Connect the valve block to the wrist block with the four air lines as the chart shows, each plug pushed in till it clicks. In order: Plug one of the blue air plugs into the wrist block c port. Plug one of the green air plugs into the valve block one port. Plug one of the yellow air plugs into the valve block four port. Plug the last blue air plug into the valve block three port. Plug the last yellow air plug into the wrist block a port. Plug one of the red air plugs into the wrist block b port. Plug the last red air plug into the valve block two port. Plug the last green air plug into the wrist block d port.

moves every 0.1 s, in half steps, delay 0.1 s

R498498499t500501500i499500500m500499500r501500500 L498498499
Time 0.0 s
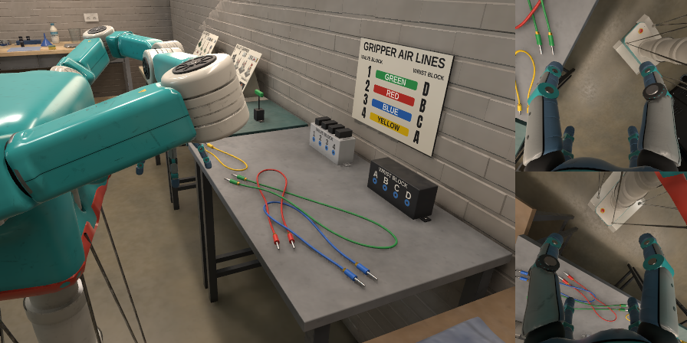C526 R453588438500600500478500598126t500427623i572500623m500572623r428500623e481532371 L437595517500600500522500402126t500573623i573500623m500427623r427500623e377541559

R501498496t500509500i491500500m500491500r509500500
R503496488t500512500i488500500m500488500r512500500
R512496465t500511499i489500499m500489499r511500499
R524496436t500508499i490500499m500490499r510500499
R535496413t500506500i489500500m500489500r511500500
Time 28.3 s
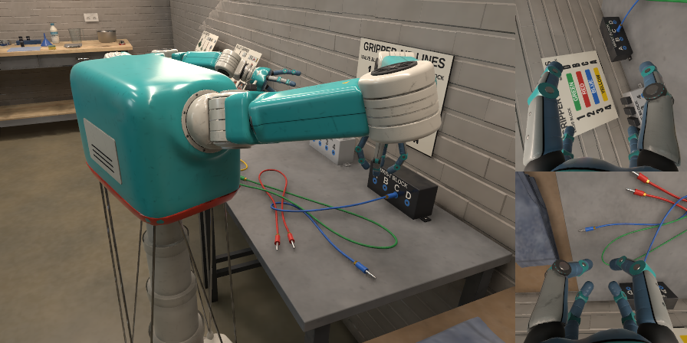C526 R565590444500600500542500591037t500475624i525500623m500525623r475500623e545533374 L522580554589544484457566439126t500573623i573500623m500427623r427500623e415563604

L466564475458456565500
L456552472467458563500
L446544471475460560500
L442536473483462557500
L442526475490466551500
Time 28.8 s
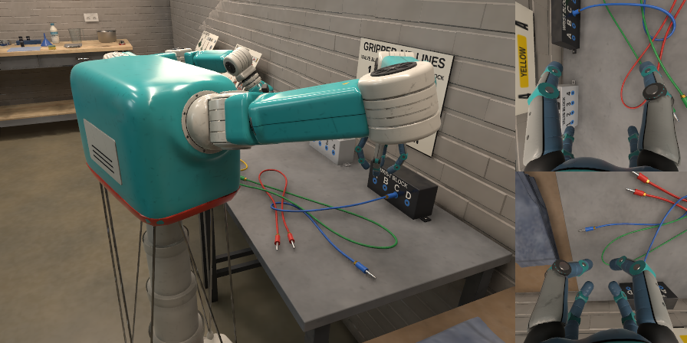C526 R565590444500600500542500591037t500475624i525500623m500525623r475500623e545534374 L511598548553584491466512407126t500573623i573500623m500427623r427500623e428561600

L446516479494470546500e534498483
L447510481498474542500e532498483
L451504484503478536500e527494486
L457500488503482532500e523496488
L465496491504486526500e519496490
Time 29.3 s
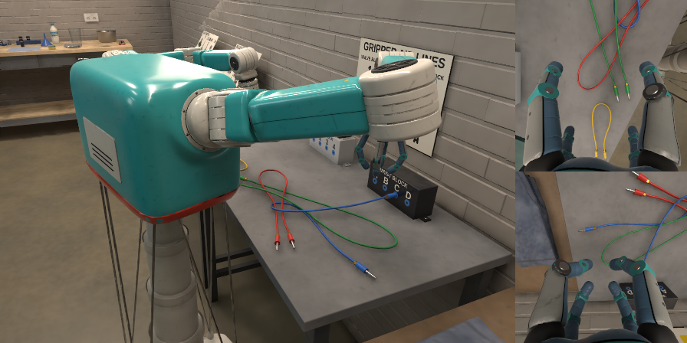C526 R565590444500600500542500591037t500475624i525500623m500525623r475500623e545533374 L495603543516599498492499400126t500573623i573500623m500427623r427500623e437560596

L472494494504488520500e515496491
L478494494505492514500e513498493
L486494497503496508500
L492496497502498504500
hold
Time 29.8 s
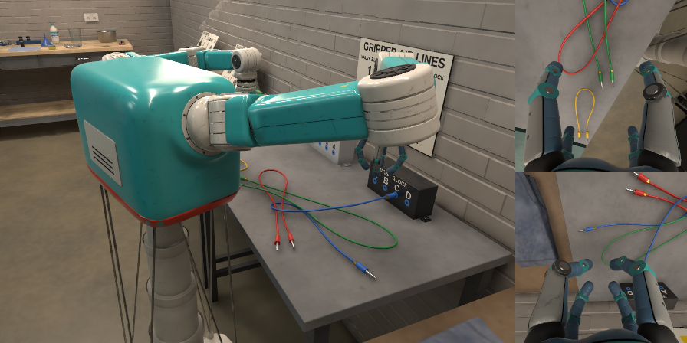C526 R565590444500600500542500591037t500475624i525500623m500525623r475500623e545535374 L488603542498600502501502400126t500573623i573500623m500427623r427500623e441559594

hold
hold
hold
hold
L498494500
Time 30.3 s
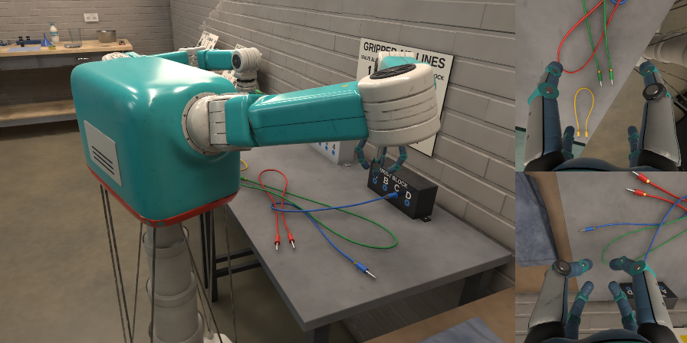C526 R565590444500600500542500591037t500475624i525500623m500525623r475500623e545534374 L488603542498600502502502400126t500573623i573500623m500427623r427500623e441559594

hold
L498494498
hold
hold
hold
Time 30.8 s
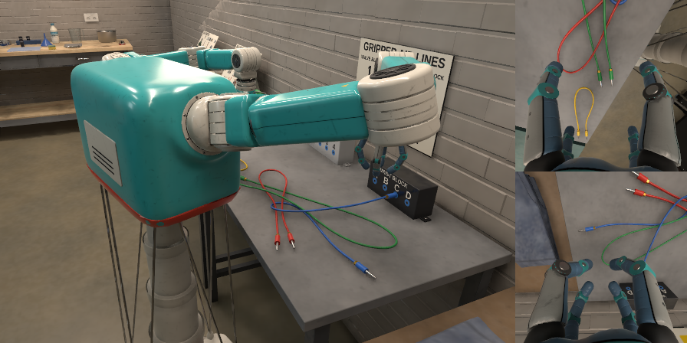C526 R565590444500600500542500591037t500475624i525500623m500525623r475500623e545535374 L488602542498600502502502400126t500573623i573500623m500427623r427500623e441559594

L492498497500498500500t500492500i491500500m500509500r509500500
L486502495500494500500t500488500i488500500m500512500r512500500e494486503
Re500500500 L478522494500490500500t500489500i489500500m500511500r511500500e489486507
L473548492500488500500t500491499i490500499m500510499r510500499e487510507
L469578491500488500500t500494500i489500500m500511500r511500500
